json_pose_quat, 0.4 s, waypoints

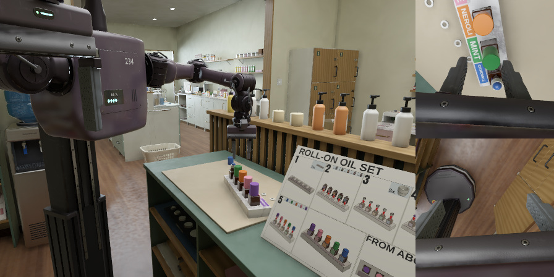R 402 -401 426, 0 0 -100, 0 -100 0, 110. L 346 410 167, 0 0 -100, -95 -32 0, 45. Base. Camera 666 -571 478, -42 88 -23, 90 43 -1
{"right": {"position": [0.402, -0.401, 0.426], "rotation": [0.001, -1.000, 0.000, 0.001], "gripper": 0.110}, "left": {"position": [0.346, 0.410, 0.167], "rotation": [0.002, -0.812, 0.584, -0.001], "gripper": 0.045}, "base": [0.000, 0.000, 0.000]}

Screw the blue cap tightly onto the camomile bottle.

{"right": {"position": [0.402, -0.400, 0.427], "rotation": [0.000, -1.000, 0.000, 0.000]}, "left": {"position": [0.303, 0.494, 0.151], "rotation": [0.000, -0.964, 0.265, 0.000]}}
